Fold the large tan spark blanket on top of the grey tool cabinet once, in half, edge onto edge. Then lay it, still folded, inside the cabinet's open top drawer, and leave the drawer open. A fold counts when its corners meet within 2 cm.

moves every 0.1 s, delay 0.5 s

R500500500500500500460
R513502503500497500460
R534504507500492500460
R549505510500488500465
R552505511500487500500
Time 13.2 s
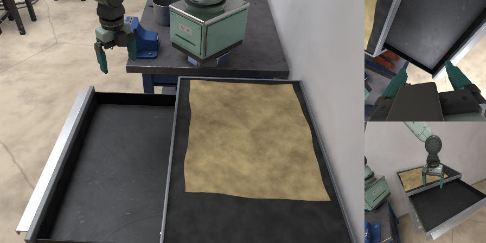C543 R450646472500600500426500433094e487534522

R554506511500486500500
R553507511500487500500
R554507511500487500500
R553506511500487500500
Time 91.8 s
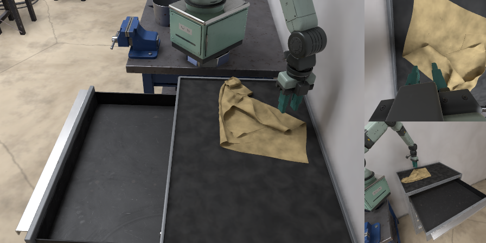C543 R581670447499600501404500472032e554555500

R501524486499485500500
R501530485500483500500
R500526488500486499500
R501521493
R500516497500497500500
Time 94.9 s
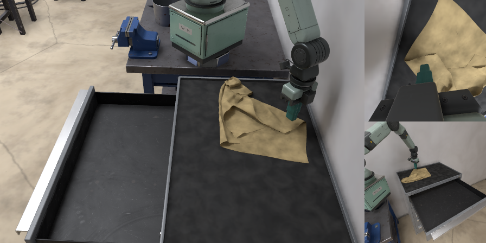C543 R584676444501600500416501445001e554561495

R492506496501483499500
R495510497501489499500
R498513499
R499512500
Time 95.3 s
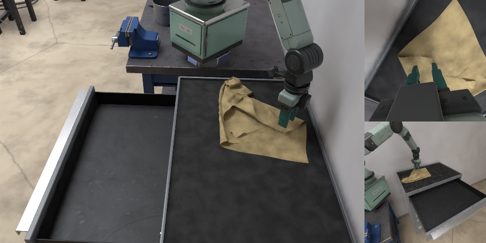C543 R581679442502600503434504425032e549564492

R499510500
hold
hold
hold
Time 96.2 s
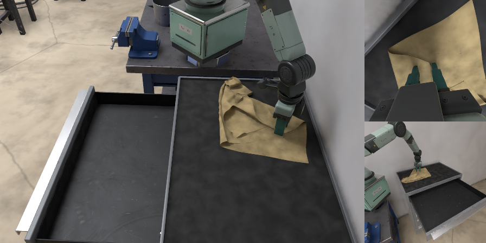C543 R578685440503600505451506413032e544570487

R502500503501501500491
R503493504501500500494
R504485506500500500495
R505479507
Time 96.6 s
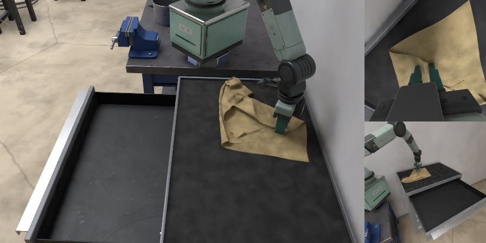C543 R578685440503600505451505413022e544569488

R504479507
R503487504
R501495501
hold
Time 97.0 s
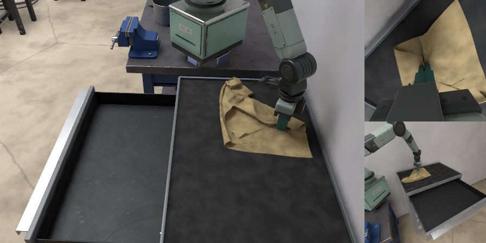C543 R579684441503600505451506413004e545569488

hold
R498508497
R496515494
R495518494
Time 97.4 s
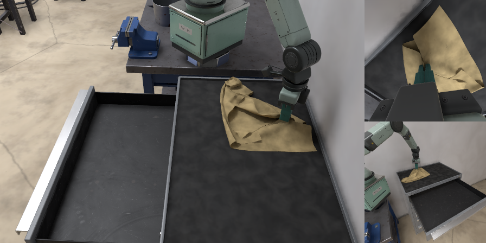C543 R580676444503600505450505413004e545562491

R497515494
R498513496
R498510496
hold
R499502499500500500490
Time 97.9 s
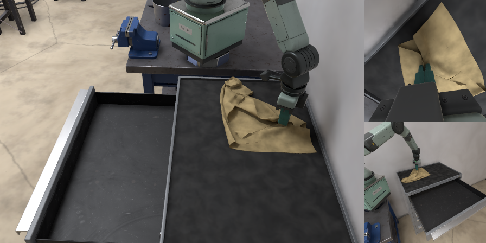C543 R580680443503600505450506413004e545565490

hold
hold
hold
hold
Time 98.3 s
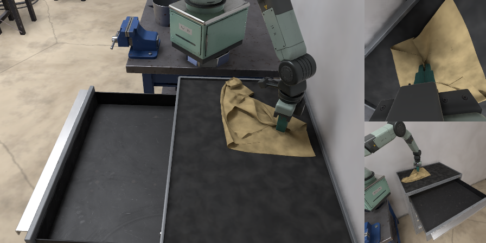C543 R578685441503600505450506413004e545569488

R499502500500500500530
R499502499
hold
R499502499
R498502499
R498502499
R499499499
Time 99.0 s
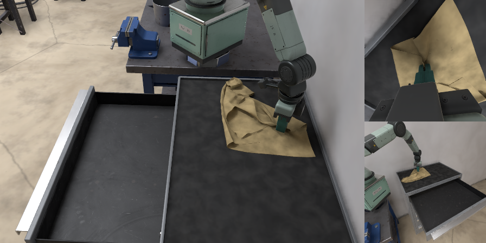C543 R578685441503600505450506413003e545570488

R499495500
R499487500
R500483500
R500487500
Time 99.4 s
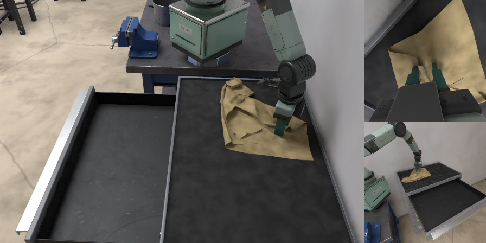C543 R578685440503600505450506413033e545570487

hold
hold
R500500500
R501500500500499501493
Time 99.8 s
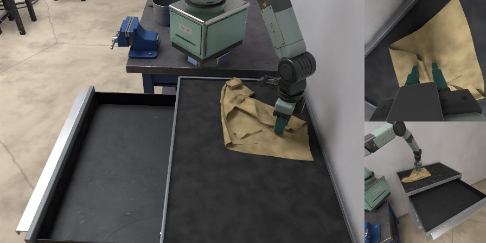C543 R578682440503600505450506413033e544568488

R504501500498496501500
R508503501496493502500
R507506502496493502500
R505508502
R501509501499499501500
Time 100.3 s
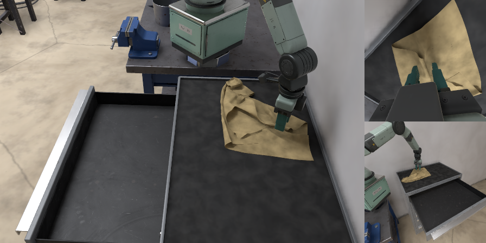C543 R578679440503600505450506413033e543566489

R501508500
hold
hold
R500500500
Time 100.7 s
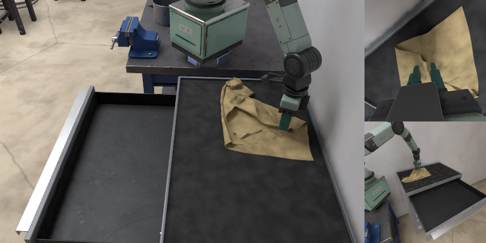C543 R580681440500600501458501409026e547566490

hold
R500500500500500500474
R500500501
R501500501
